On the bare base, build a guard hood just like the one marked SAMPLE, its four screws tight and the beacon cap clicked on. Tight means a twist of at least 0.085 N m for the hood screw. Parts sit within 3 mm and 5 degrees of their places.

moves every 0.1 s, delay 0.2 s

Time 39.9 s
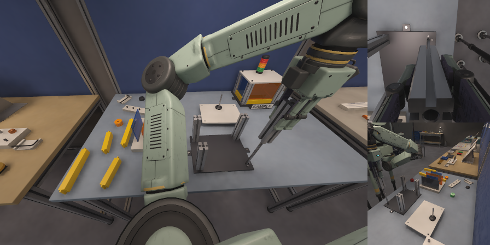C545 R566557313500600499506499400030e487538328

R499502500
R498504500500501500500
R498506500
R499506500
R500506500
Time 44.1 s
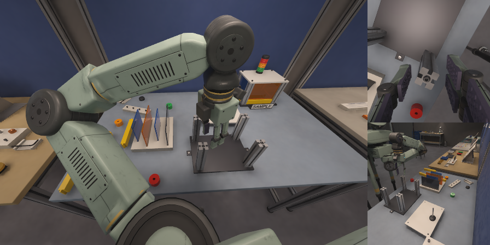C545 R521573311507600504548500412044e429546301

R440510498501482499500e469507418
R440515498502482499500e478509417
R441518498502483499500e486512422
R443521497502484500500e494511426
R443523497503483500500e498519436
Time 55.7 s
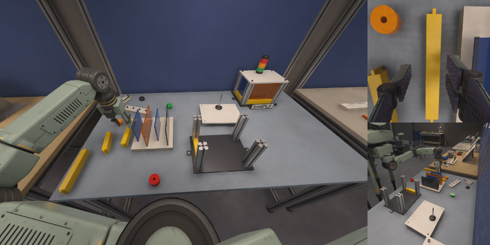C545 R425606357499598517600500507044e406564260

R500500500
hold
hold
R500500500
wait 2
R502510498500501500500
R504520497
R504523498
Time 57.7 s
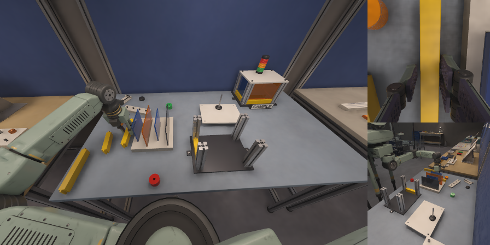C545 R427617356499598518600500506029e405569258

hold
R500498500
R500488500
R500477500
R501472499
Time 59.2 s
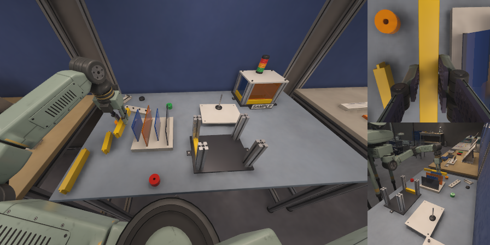C545 R427594355500598518600500502022e407559259

R545462497500521501500e508485518
R556480496500523500500
R561493496500524499500
R562498495499524499500
R563498494499524500500
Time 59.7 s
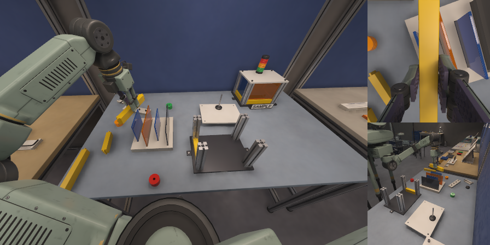C545 R445575354504598517596501472022e411550266

R563498494500524500500
R564499493500524499500
R564499493500524499500
R562499495500524499500
R563498494500524499500
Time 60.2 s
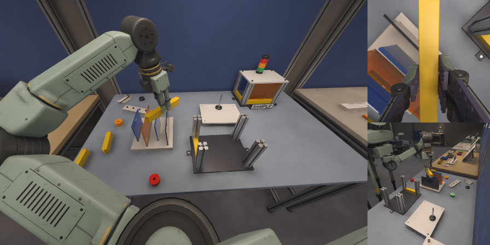C545 R482574351511599513572501431022e416548281

R564497493500524499500
R562496494500524500500
R562497496500524500500
R561497496500523499500
R558499494501522499500
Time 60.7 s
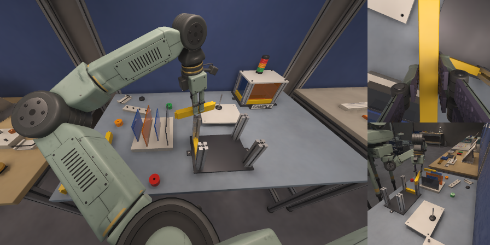C545 R515573348516599506535500406022e430545301

R541504496501515499500
R524508498500509499500
R509507500
hold
hold
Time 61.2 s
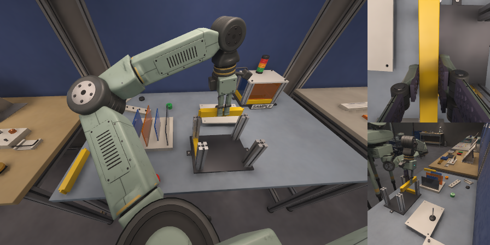C545 R537575346518598501506500400022e446544316

R500499500
hold
R501500500501500499500
R501501501501500497500
R501503501
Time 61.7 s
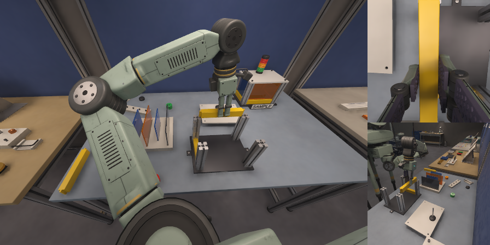C545 R538575346518598502506500400022e446545316

R500505500
hold
R499503500
R499504500499500500500
R500505499499500502500
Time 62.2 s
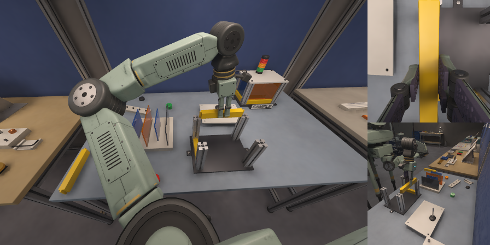C545 R538577346519598503506501400022e445546316

hold
R500503500
hold
hold
R500499500500499499500
R501498500
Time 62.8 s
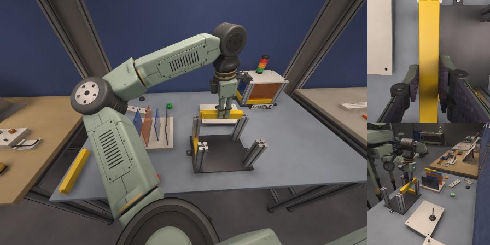C545 R538578346517599502506501400022e447545317

hold
R500500500500499499500
R500502500500499498500
R499502500500500498500
R499501500
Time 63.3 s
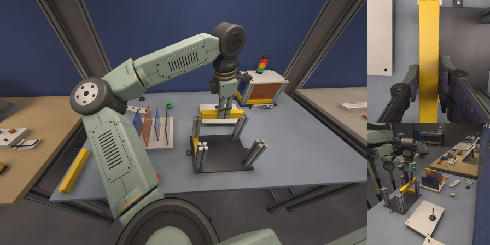C545 R538578346519598502507501400022e446546316

R499500500500500499500
hold
hold
hold
hold
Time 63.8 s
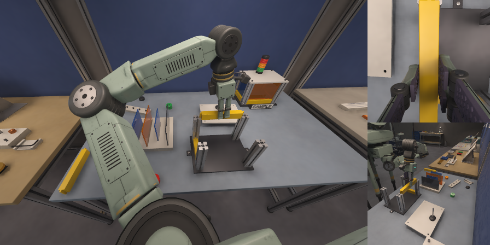C545 R538578346521598502507500400022e445547316

hold
R501499500
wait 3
R500515499
R500531498
R500541499
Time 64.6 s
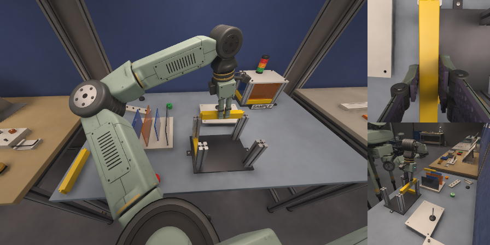C545 R538579346521598502507501400022e445547316

R500542499e493523503
R499542500500500500500e494524503
R498541501
R499538501
R500530500
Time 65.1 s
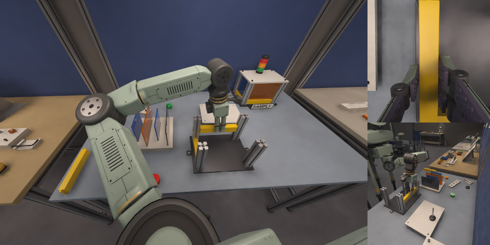C545 R538601346521598502507500400022e442557317

R500523499
R500517499500501500515
R499510500500500500512
hold
hold
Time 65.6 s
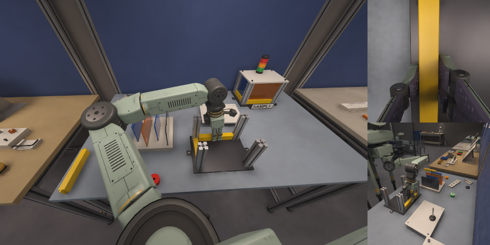C545 R538615346521598502506500400025e440565318

hold
hold
R501483500
R501466500
R500455499
R500453499
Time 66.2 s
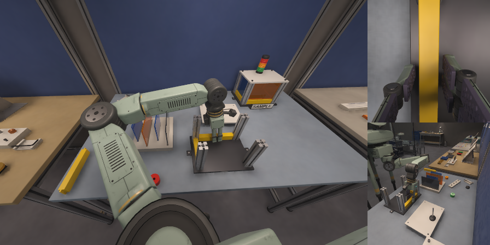C545 R538612346521598502507500400034e440564318

R500450500
R497452500500500500510
R484457497500496501500
R468466492500491501500
R454474488500486500500
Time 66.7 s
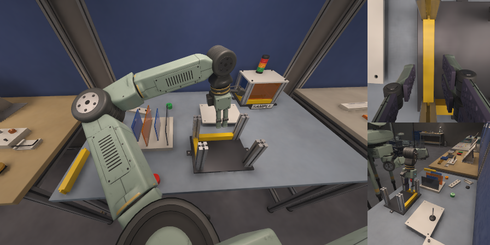C545 R538587346521598502507501400035e442552316

R446482486499484500500
R443487485499483501500
R442488486499483501500
R441487485499482501500e468506455
R443487486499483501500e474506457
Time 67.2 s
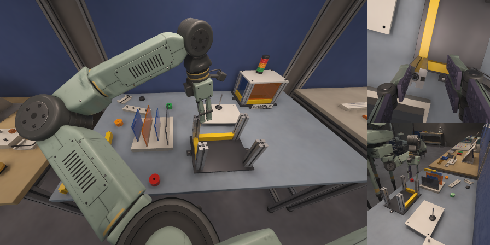C545 R514574339519598507530501405044e427547299

R443487486499483501500e477494444
R443487484499483501500e482489439
R443488483499482501500e485496444
R444492484499483501500e490497445
R441499485499482501500e494496441
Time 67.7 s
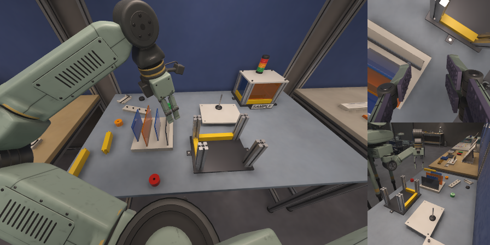C545 R483567331516598512559501419044e413547270

R442506485499482501500e496501444
R445514486500483500500e500502446
R446521488500483501500e501506452
R447524487499484501500e501512461
R447526486499484501500e502514465
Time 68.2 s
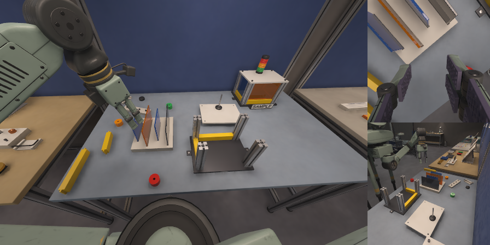C545 R456566324512598515580500440044e410547241

R448526487499484501500e507504463
R447527487500484501500e508504466
R449527487500484501500e505510475
R449528487500483500500e503515479
R449528486500484500500
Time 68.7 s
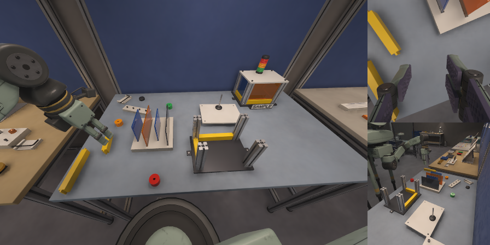C545 R425581316506598517595500469044e412552221

R449529485500484501500
R449528485499484501500
R452527487499485501500
R466529492500489501500
R482529496500495501500
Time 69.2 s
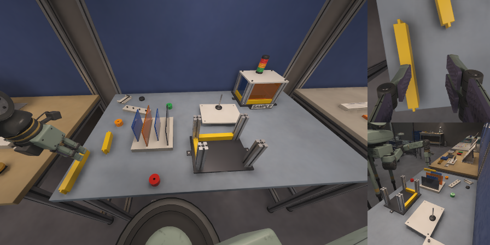C545 R398596308501598518600499498044e414560212

R494518499500498501500
hold
hold
hold
R503510503
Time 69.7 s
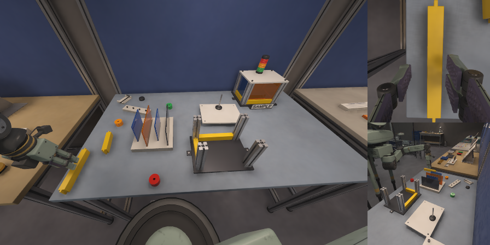C545 R388607305499598517600500509044e413566210

R506519504
R506522503
R502517500
R501510500
R500503500
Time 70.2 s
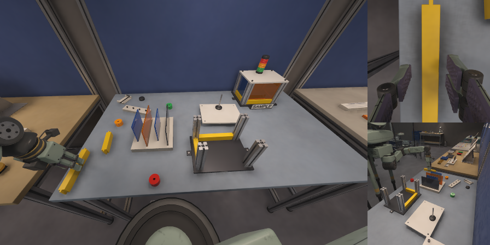C545 R389614307498599517600500509044e413568210

hold
R500500500500500500468
hold
hold
hold
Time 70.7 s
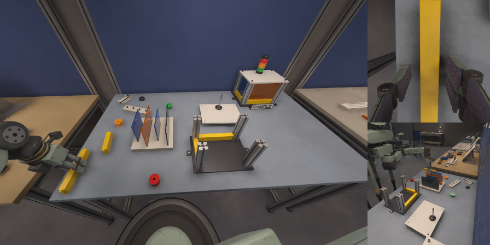C545 R390616307498598517600500509042e413570209

hold
hold
hold
hold
R500498500
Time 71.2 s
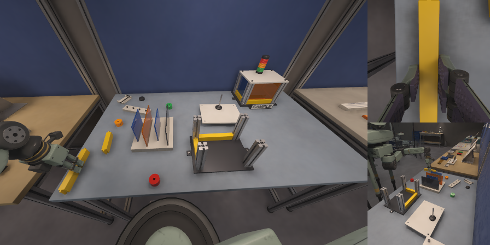C545 R390616307498598517600500509022e413570209

R500489499
R500478499
R500474500
R501476500
R500486500
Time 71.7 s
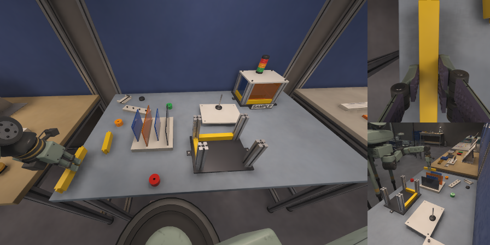C545 R390610306498598518600500509022e413567209

R500495500
hold
hold
R517491501500505500500
R534483501500511500500
R547477502500515501500
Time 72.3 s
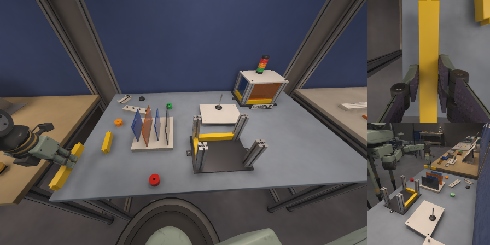C545 R390606306498598517600500509022e413564210

R552475503500517500500
R555475503500517499500
R558475502500518499500
R558474501500518499500
R558473500499518499500
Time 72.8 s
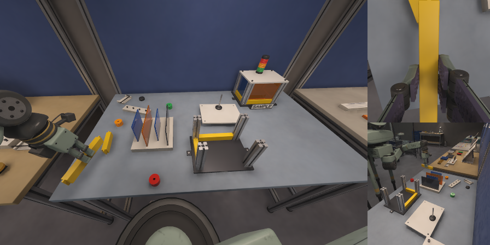C545 R413594308502598518599501483022e415559210

R556473502499518499500
R557473504500518499500
R557476503500518499500
R559478501500518499500
R560480500500518499500
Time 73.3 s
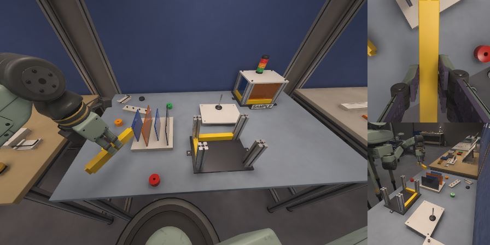C545 R441582308507599516589501455022e414551218

R561483500500518499500
R561490501500519499500e503478538
R562496502500519499500e504481545
R563498502500519499500e501492562
R562499502500519499500e502501576
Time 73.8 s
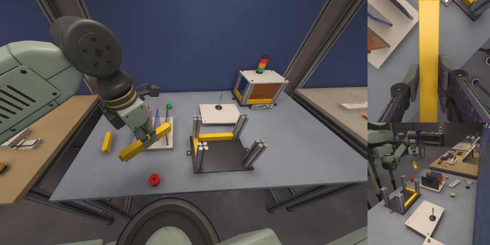C545 R472572309511599513570501429022e414540235

R563499502500520499500e509504586
R564500501500519499500e520500582
R565501500500519499500e531498580
R563501501500519499500e539500576
R561501501500518499500e546508577
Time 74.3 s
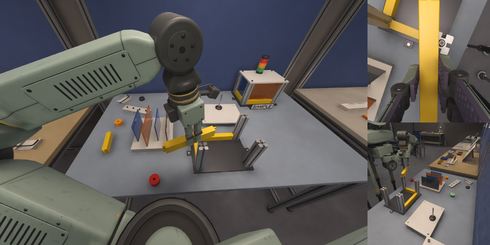C545 R508571310515599507538501408022e419537274

R555502501500516499500e547510565
R541506501500513499500e535507542
R524510501500508499500
R510507501
hold
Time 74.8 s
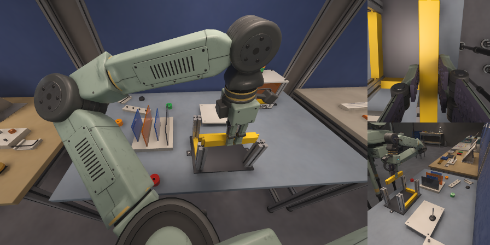C545 R536572310517599502510500401022e441539308

hold
hold
R501500501501500498500
R501501501501500497500
R500502501
R499503501
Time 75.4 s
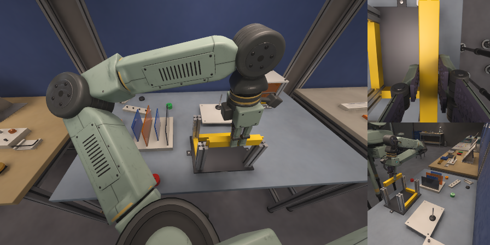C545 R540575311518598502506501400022e442540310

R499503500
R499502500
R499503500500500501500
R500504500500500502500
R501502500500500502500
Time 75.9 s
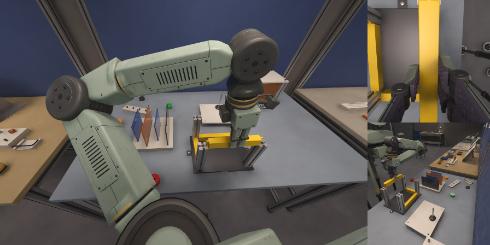C545 R540576311520598502506501400022e441541310

hold
R500499500
hold
R500502500
R500516500
R500531501
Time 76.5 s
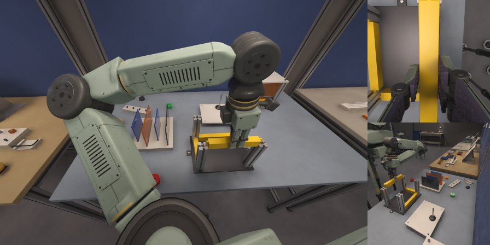C545 R540578311518598502506501400022e442541310

R499541500
R500542500
R500544499500500501500
R500543500
R500537500500500500500
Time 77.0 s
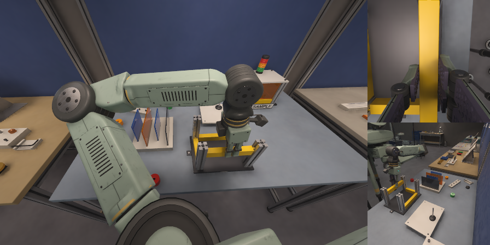C545 R540594311518598502506501400022e440547312

R499530499
R499523499
R500516499500500500514
R500509500500500500512
hold
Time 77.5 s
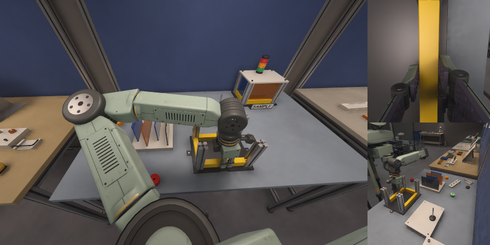C545 R540613311517598502506501400022e439553314

hold
hold
hold
hold
hold
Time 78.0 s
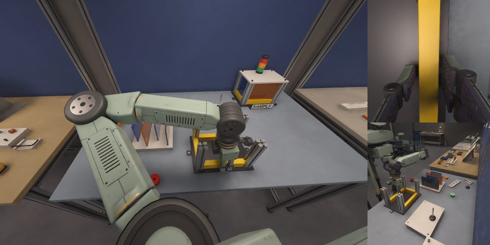C545 R540615311517598502506501400034e439554314

R500482500
R500464500
R501452501
R502448501e505483497
R500448501
R495449501500498500510
